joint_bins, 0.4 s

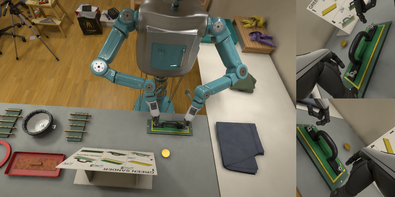R joints 64 31 -93 111 23 -70 75, 434 -58 930, 0 0 -100, 96 28 0, 55, tips 15 -1 124, 15 94 126, 7 44 74. L joints 41 42 -63 112 27 -65 37, 447 151 920, 2 8 -100, -90 44 2, 39, tips 16 -8 119, 16 -81 113, 6 -44 74. Torso joints 410. Base. Camera 872 -133 1857, -52 3 -85, -4 100 6

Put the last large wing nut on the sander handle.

128 128 128 128 128 128 128 145 128 128 128 128 128 128 128 128 128 140 118 115 104 141 142 85 39 129 117 124 129 136 128 128 128 128 128 128 128 128
